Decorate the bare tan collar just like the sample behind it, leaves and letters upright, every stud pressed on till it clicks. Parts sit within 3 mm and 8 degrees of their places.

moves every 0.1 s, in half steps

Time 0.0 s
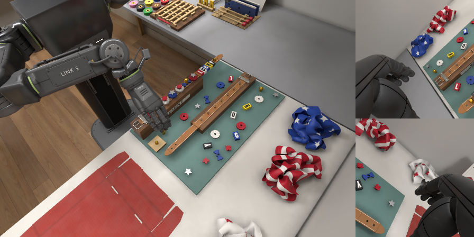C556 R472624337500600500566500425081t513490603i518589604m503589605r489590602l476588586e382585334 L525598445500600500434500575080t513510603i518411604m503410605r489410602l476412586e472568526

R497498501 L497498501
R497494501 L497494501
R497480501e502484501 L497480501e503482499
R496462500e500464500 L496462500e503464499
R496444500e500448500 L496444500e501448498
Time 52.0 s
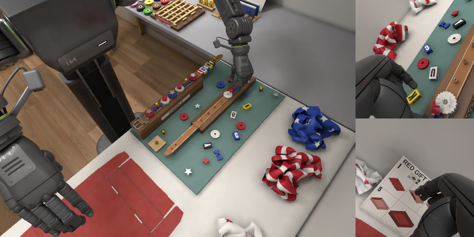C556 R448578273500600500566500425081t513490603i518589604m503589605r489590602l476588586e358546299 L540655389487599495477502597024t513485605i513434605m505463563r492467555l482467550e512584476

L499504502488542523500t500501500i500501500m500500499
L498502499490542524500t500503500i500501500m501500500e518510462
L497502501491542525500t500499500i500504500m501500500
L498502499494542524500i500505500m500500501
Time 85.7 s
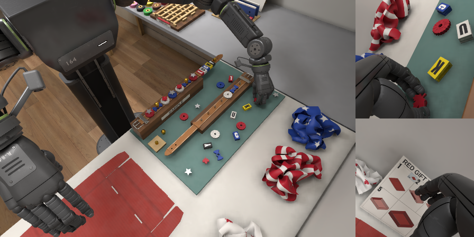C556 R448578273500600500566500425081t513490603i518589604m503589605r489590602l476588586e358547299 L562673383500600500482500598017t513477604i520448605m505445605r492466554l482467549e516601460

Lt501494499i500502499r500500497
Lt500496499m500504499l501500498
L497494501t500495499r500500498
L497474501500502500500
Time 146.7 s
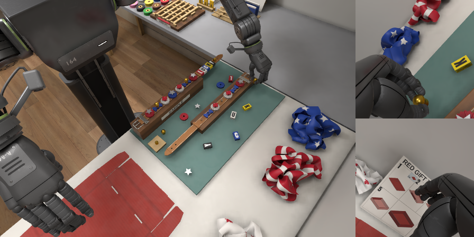C556 R448578273500600500566500425081t513490603i518589604m503589605r489590602l476588586e358546299 L559657396501600500442500581010t512474604i520451605m505450606r491465551l482467546e513583475

L386498489499512502500
L410514491499510502500l501499499
L438522494501508503500
L465518497
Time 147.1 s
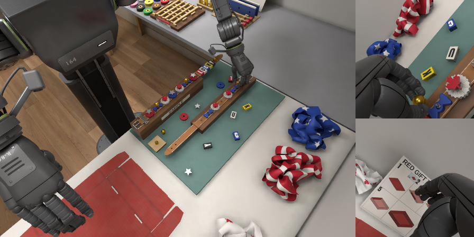C556 R448578273500600500566500425081t513490603i518589604m503589605r489590602l476588586e358546299 L543658394501600500447501584010t512474604i520452605m506450605r491465549l482465545e511583479

L482510500
hold
hold
hold
hold
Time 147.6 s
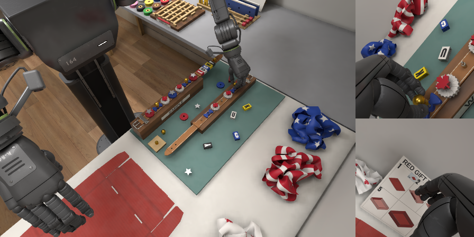C556 R448578273500600500566500425081t513490603i518589604m503589605r489590602l476588586e358546299 L541660394500600500447500585010t512474604i520452605m506450605r491465549l482465545e511583479

L500504500
L500508500
L499512502
L497510501
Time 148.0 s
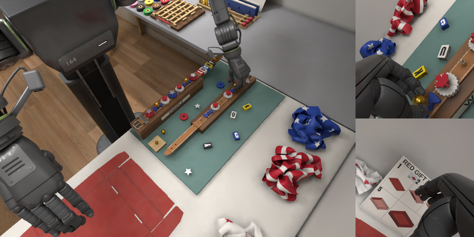C556 R448578273500600500566500425081t513490603i518589604m503589605r489590602l476588586e358546299 L541661394500600500447500585010t512474604i520452605m506450605r491465549l482465545e511583478

L497506501
hold
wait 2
L497502501t501489497i500504499m499507497r500500499
L497506501t502485495i499506498m499509496l500500499
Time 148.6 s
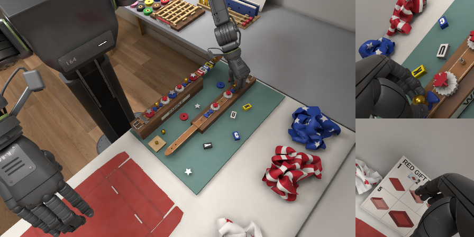C556 R448578273500600500566500425081t513490603i518589604m503589605r489590602l476588586e358546299 L541662394500600500447500585010t512474604i520452605m505451605r491465549l482465545e511584478

L497508501r500499498
L499508502l500500499
L499508502
hold
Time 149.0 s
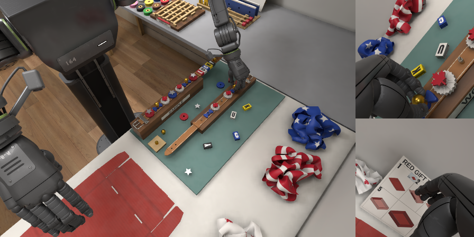C556 R448578273500600500566500425081t513490603i518589604m503589605r489590602l476588586e358546299 L541663394500600500447500585008t512473604i520452605m505452605r491464548l482465543e512584478

hold
hold
L500500500t501490497i500503499m500506498r500500499l500499499
L500496500t500493498i500502499m500504498
